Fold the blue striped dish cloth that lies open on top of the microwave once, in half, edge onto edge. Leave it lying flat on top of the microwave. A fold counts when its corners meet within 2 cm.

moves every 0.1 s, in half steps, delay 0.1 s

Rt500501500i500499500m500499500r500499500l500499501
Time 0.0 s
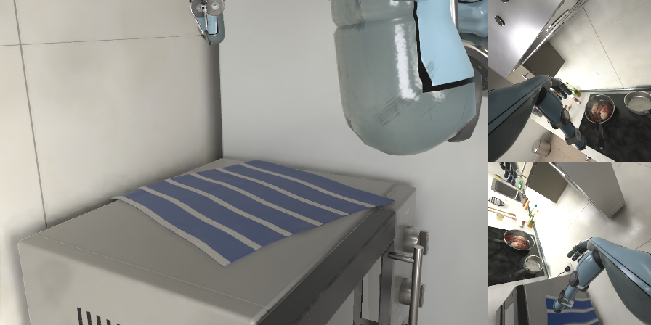C517 R508503359500600500403500477108t516523626i525655627m507655627r489656622l472656603e577513407 L488504262500600500597500523108t516477626i525345627m507345627r489344622l472344603e550480201

R500514512498500508500t500508502i500488500m500488500r500488500l500493503
R499534536495502519500t500510502i500488500l500491503
R499552555495506529500t500510500i500488500m500488500r500488500l500489501
R499562567494510532500t500511499i500488500m500488500r500488500l500489500
R498566572496514531500t500511499i500488500m500488500r500488500l500489499
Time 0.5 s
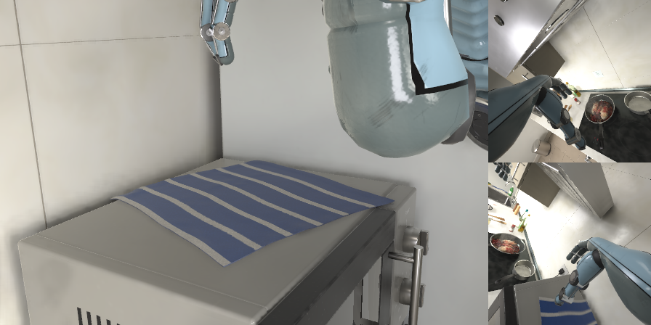C517 R507512367483599496403483481091t516534628i525641627m506641627r489642622l472644607e581531404 L488504262500600500597500523108t516477626i525345627m507345627r489344622l472344603e550480201

R496568573498520527500t500509499i500495500m500495500r500495500l500496500
R493568572498526520500t500507499i500495500m500495500r500495500l500496500
R493566575500532514500t500505500l500497500
R491562574501534506500t500505500
R490556567501536502500t500501500m500499500
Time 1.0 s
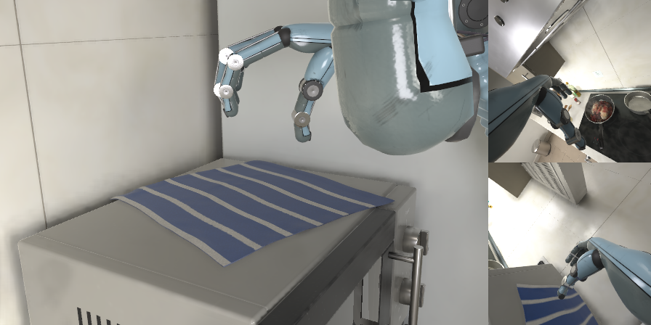C517 R504532391463593502407463507067t516546628i525630627m506630627r489630622l473633606e599563386 L488504262500600500597500523108t516477626i525345627m507345627r489344622l472344603e550480201

R489548561500536500500t500503500i500497500m500498500
R490542556500536500500t500501500i500499500m500499500
R490536553500538500500t500504500i500498500m500499500
R490532549502538499500t500501500i500501500m500501500
R490530544502534499500e469520470
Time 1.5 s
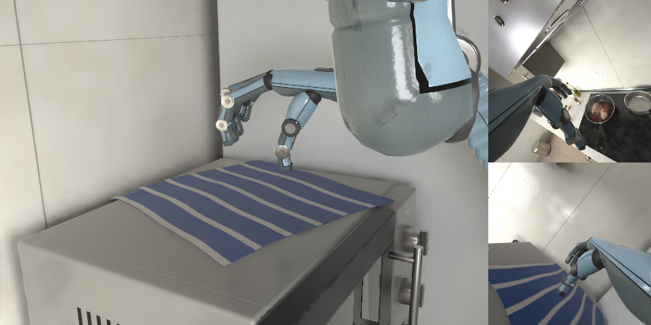C517 R502543406465593514414463535062t516549628i525628627m506629627r489630622l473633606e600570379 L488504262500600500597500523108t516477626i525345627m507345627r489344622l472344603e550480201

R490528544498532497500
R489522542493522488500i500501500
R487516539486510478500
R489514535482502471500
R490516530481500469500
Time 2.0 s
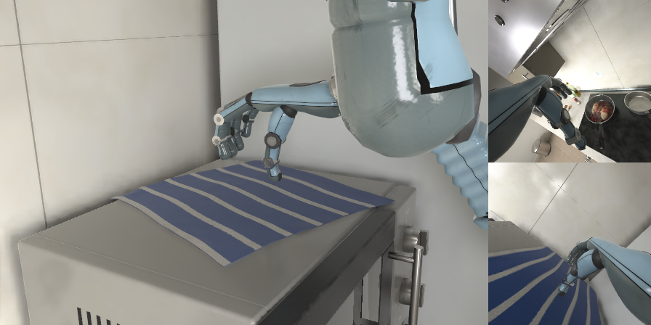C517 R499550418484598511418480554064t516549628i525629627m506630627r489630622l473633606e588567380 L488504262500600500597500523108t516477626i525345627m507345627r489344622l472344603e550480201

R493514519481500474500 L502500499
R495510510486500481500
R499506506492500486500
hold
hold
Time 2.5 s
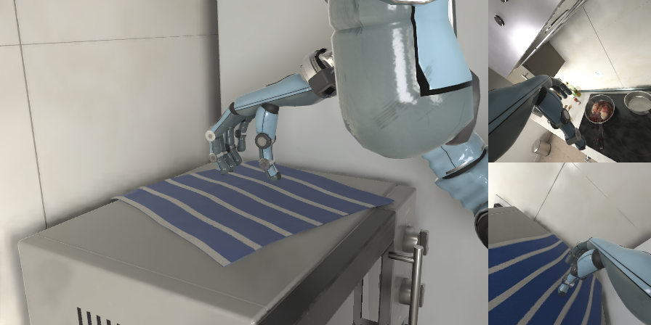C517 R499553421500600500417500555064t516549628i525629627m506630627r489630622l473633606e581560387 L488504262500600500597500523108t516477626i525345627m507345627r489344622l472344603e550480201

R502502499
R500518500
R500534500
R500540500
R501538497
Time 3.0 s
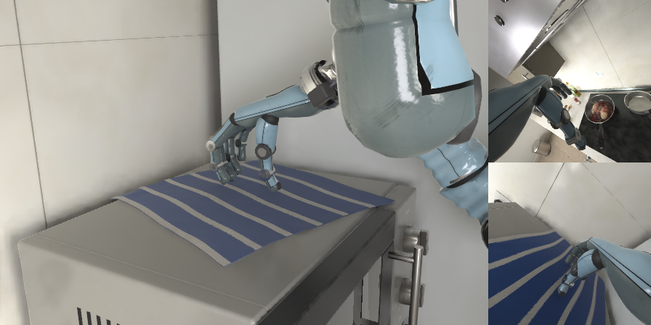C517 R499560421500600500417500555064t516549628i525629627m506630627r489630622l473633606e584563384 L488504262500600500597500523108t516477626i525345627m507345627r489344622l472344603e550480201

R502526499
R501516497
R497516492500494500500t500499500
R496516486500486500500
R495516477500478500500
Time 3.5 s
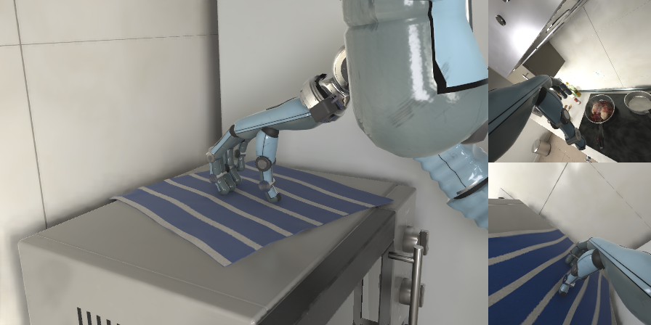C517 R499561420500600501414500551063t515550628i525629627m506630627r489630622l473633606e585564384 L489504262500600500597500523108t516477626i525345627m507345627r489344622l472344603e550480201

R493516469500474500500t502498500
R491516466500472500500
R490516469497474499500t503498500m500499500
R491516475497478499500
R496514482498484501500t503499500
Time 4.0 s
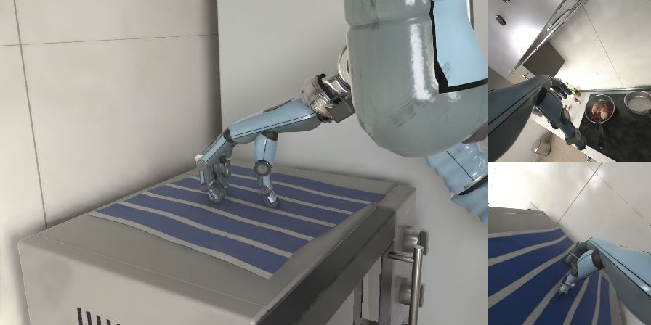C517 R496561413500600501404500529065t516548628i525629627m506629627r489630622l473633606e587563385 L489504262500600500597500523108t516477626i525345627m507345627r489344622l472344603e550480201

R503502489498492501500
R512488497t501506500i500494500m500494500r500494500l500494500
R540472511500508500500t500512499i500488500m500488500r500488500l500488500
R569460521501516502500t499512499i500488500m500488500r500488500l500488500
R589470525501518502500i500495500m500495500r500494500l500494500 L504498500
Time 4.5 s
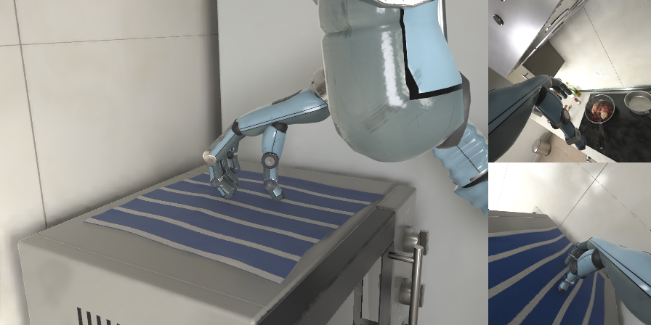C517 R504556414500600500405500532043t517559627i525619627m506618627r489620622l473622606e591562387 L488504262500600500597500523108t516477626i525345627m507345627r489344622l472344603e550480201

R595484528500520500500t500508500i500494500m500497500r500493500l500494500
R595496528499520498500t500503499i500496500m500496500r500496500l500496500e554512488
R590504527499520498500t500507500i500495500m500497500
R575508522499516498500t499500499i500499500m500498500
R560510517499512498500
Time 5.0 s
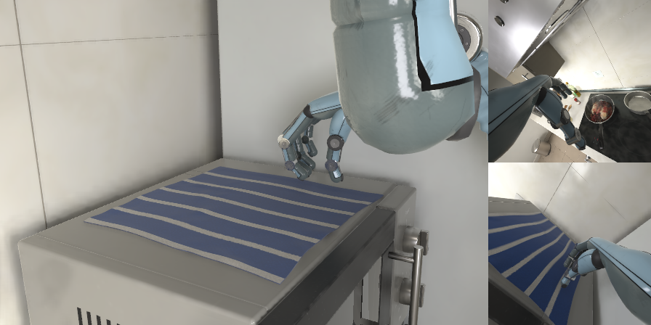C517 R528555421499600500412499548030t517567627i525613627m506614627r489614622l473616606e606565383 L488504262500600500597500523108t516477626i525345627m507345627r489344622l472344603e550480201

R544512510499510498500
R530510507502508499500t500499500 L500500500
R515506505
hold
R500500500499500498500
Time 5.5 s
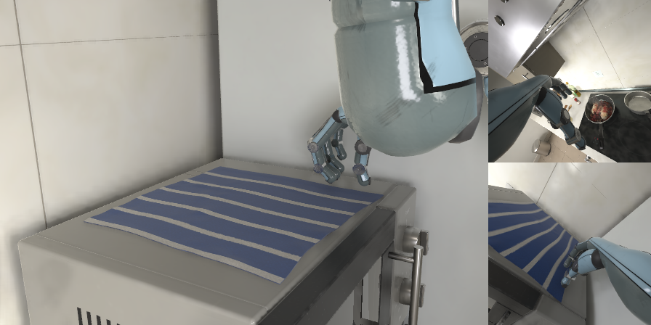C517 R535558423500600501415499553031t516565627i525613627m506614627r489614622l473616606e611567380 L488504262500600500597500523108t516477626i525345627m507345627r489344622l472344603e550480201

hold
hold
R510504494
R519510488
R519514488
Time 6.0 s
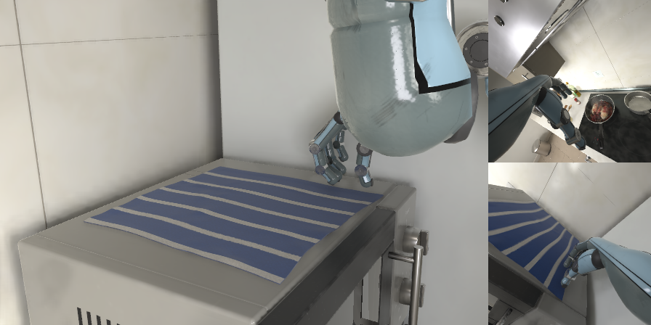C517 R537559422500600500415500553032t516565627i525613627m506614627r489614622l473616606e613568379 L488504262500600500597500523108t516477626i525345627m507345627r489344622l472344603e550480201

R513514490
R507516496
R502518499t500503500i500497500m500496500r500496500l500497500
R498512501t500504500m500499500r500494500l500495500
R495510503t501511499i500493500m500497500l500495500
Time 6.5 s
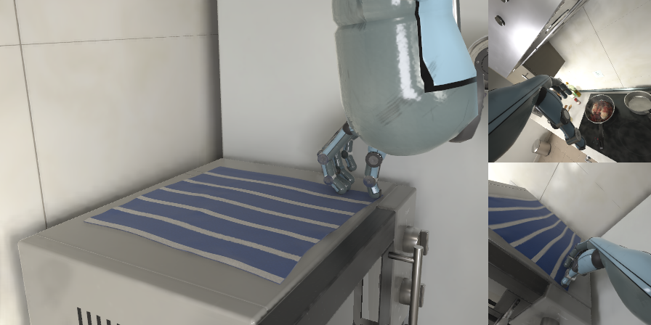C517 R539561421500600501415499553028t516567627i525611627m506612627r489611622l473614606e615570376 L488504261500600500597500523108t516477626i525345627m507345627r489344622l472344603e550480201

R492510505t501519496i499488498m500494499r500496500l500495500
R493510507t502523494i499485498m500492499r500497500l500496500
R494508506t501518495i499488498m500493499r500496500l500496500
R497506502t501509493i499492499m500494500r500496500l500496500
R497506502t501508493r500496500
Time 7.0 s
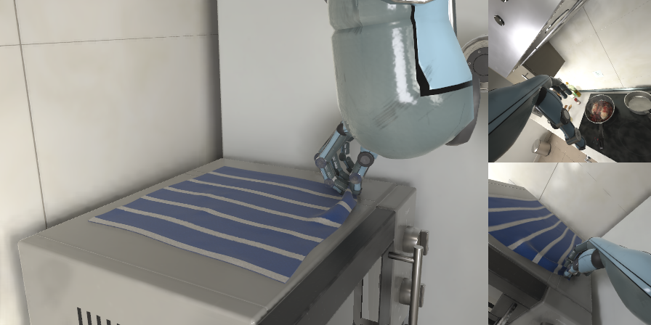C517 R537562422500600501415500553000t516586624i524600625m506603625r489605623l472607606e614569377 L488504262500600500597500523108t516477626i525345627m507345627r489344622l472344603e550480201

R493506504t502512493i499488498m500492500r500492500l500493500
R492506505t502513495
R493506504r500496500
R495506503r500499500
Ri498489497m500494499l500499500
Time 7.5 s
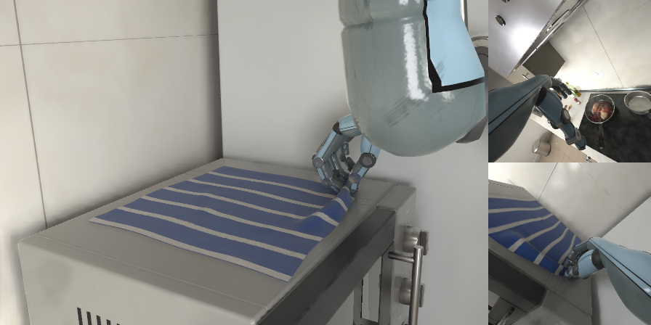C517 R536562423500600501415500553000t516587623i525598626m507601626r489597623l472600606e613569378 L488504261500600500597500523108t516477626i525345627m507345627r489344622l472344603e550480201

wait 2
Rt503515493i497487497m499492498r500498500l500498500
R499504498
R494490494501500502500r500498500
R486468490504500507500
R474440485506500510500m500492498
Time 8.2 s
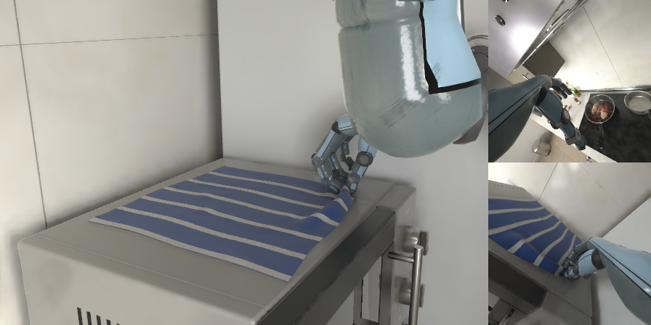C517 R534560422499600501415498553000t515586624i524598627m506600627r489595622l472598606e611569378 L488504262500600500597500523108t516477626i525345627m507345627r489344622l472344603e550480201

R463424485507500512500t503516492l500499500e452482530
R451420497507500512500
R444424509507500512500r500499500
R441434522505500508500
R438440533503500508500
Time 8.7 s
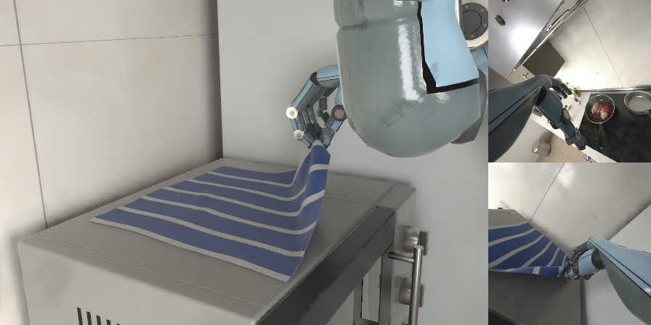C517 R521540422488599508416486553000t515586624i524598627m506600627r489594622l472597606e597560389 L488504262500600500597500523108t516477626i525345627m507345627r489344622l472344603e550480201

R434450541
R432464549501502502500
R433488558502502499500
R436512563499502498500
R446538561497504495500
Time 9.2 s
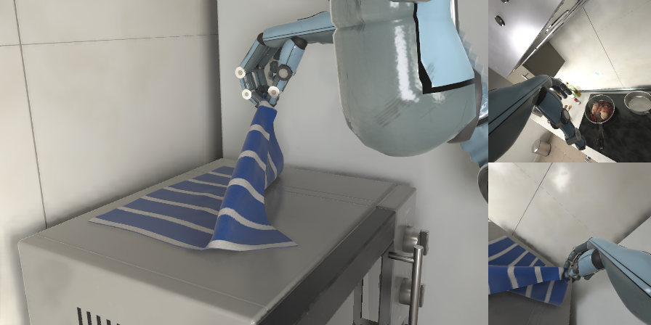C517 R503531436488599508416485553000t515586624i524598627m506600627r489594622l472597606e583548396 L488504262500600500597500523108t516477626i525345627m507345627r489344622l472344603e550480201

R458560557495504492500
R470576547494502490500
R481584538494502490500
R492576526495504492500
R498558515496502493500
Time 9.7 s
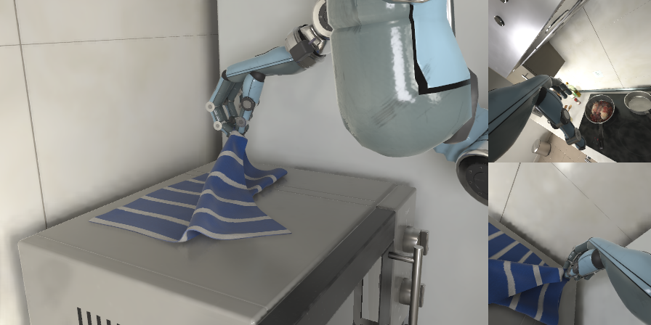C517 R494547448496600502417496556000t515586624i524598627m506600627r489594622l472597606e579547396 L488504262500600500597500523108t516477626i525345627m507345627r489344622l472344603e550480201

R501532506
R502512499501500497500
hold
hold
hold
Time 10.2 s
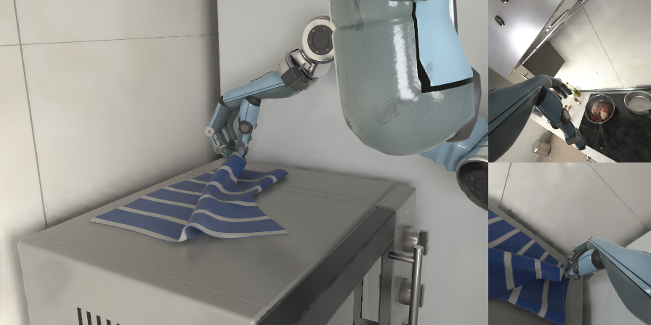C517 R494555450501600500417500556000t515586624i524598627m506600627r489594622l472597606e579548395 L488504262500600500597500523108t516477626i525345627m507345627r489344622l472344603e550480201

R500512504
R501524506
R502516503t502508497i499494498m500497499r500505500l500505500
R501500502t501493502i500506500m500506500r500512501l500512501
Rt501481503i500514501m500512500r500516500l500513501
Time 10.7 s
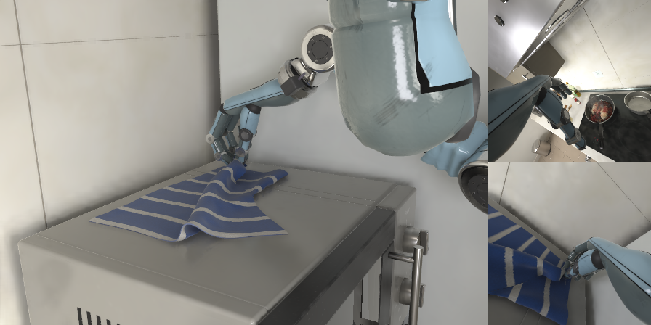C517 R494558451501600500417500556000t515586624i524598627m506601627r489597622l472600606e579549395 L488504262500600500597500523108t516477626i525345627m507345627r489344622l472344603e550480201

Rt501479503i500515501m500513500r500512500l501513500
R502498499m500508500r500509499l500509499
Rt500494500i500503500
hold
Rt500500498r500501500
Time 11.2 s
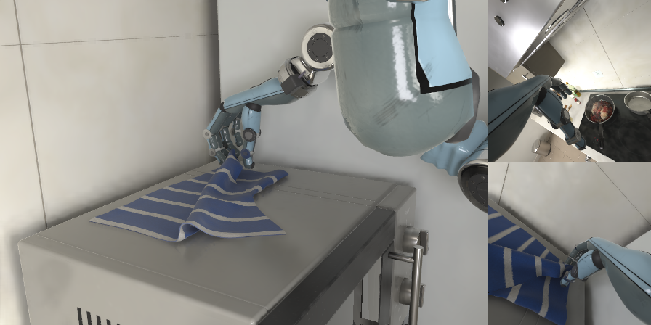C517 R494558451500600500417500556033t516564629i524614628m506614627r489613622l472616606e579549395 L488504262500600500597500523108t516477626i525345627m507345627r489344622l472344603e550480201

Rt500501498
R501498497
hold
hold
hold
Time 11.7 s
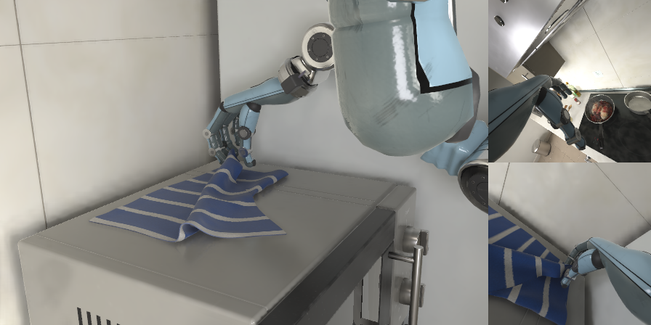C517 R494558451500600500417500556031t516566626i524613628m506614627r489614622l472616606e579549395 L488504262500600500597500523108t516477626i525345627m507345627r489344622l472344603e550480201

R502482496t500499500
R503464486
R508452455
R512452424500504500500
R516466405500510500500
